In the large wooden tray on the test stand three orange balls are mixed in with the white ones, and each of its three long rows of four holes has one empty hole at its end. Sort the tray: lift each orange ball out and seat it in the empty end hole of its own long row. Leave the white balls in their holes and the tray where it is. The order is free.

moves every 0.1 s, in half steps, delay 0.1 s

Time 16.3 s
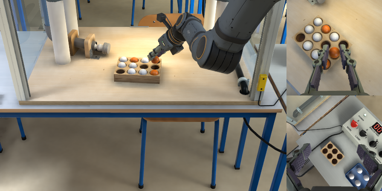C536 R678636537454583533566507575106e709606439 L511673550457575551577500564027e544611442

hold
L501502498
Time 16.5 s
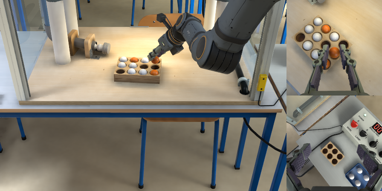C536 R678636537454583533566507575106e709606439 L511673550457575551577500564027e544611442

L500514500
L500530500
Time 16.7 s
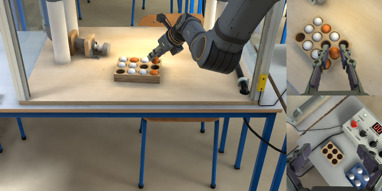C536 R678636537454583533566507575106e709606439 L511674549457575551577500564027e544611442

L500536500500502500500
L501534498
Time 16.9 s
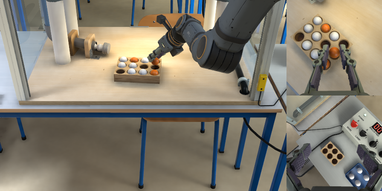C536 R678636537454583533566507575106e709606439 L510676550457575551577500564027e544611443

L501524498
L499518497500500500516
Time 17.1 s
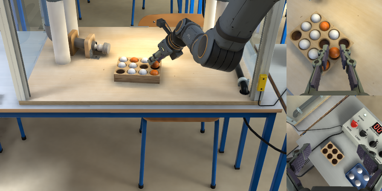C536 R678636537454583533566507574106e709606439 L511679550458575551577500564027e545611444

hold
hold
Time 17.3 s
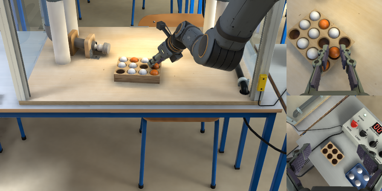C536 R678636537454583533566507575106e709606439 L511681550458575551577500564027e545611445

hold
hold
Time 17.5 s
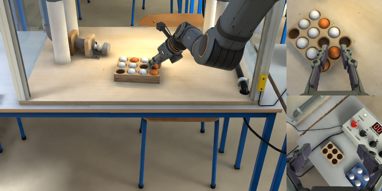C536 R678636537454583533566507575106e709606439 L510682550458575551577500564037e546611445

hold
hold
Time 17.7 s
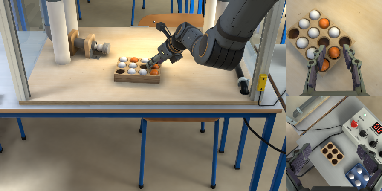C536 R678636537454583533566507575106e709606439 L510682550458575551577500564044e546611445

hold
L498474499
L491454503
L465446519
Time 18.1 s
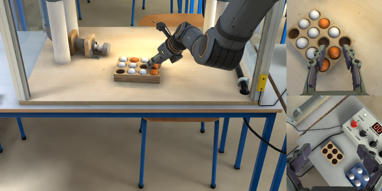C536 R678636537454583533566507575106e709606439 L510681550458575551577500564044e545611445

L438462537502500501500
L416480551
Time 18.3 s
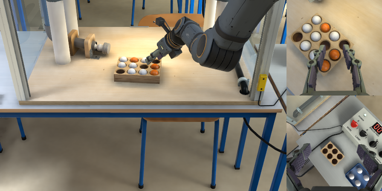C536 R678636537454583533566507575106e709606439 L509676551458575551577500564044e544611444

L411496555503500502500
L425502545
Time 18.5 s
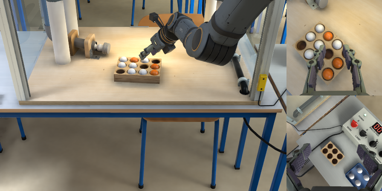C536 R678635537454583533566507575106e709606439 L502674555457574551577500564044e541608449

L444506532503500502500
L470500516
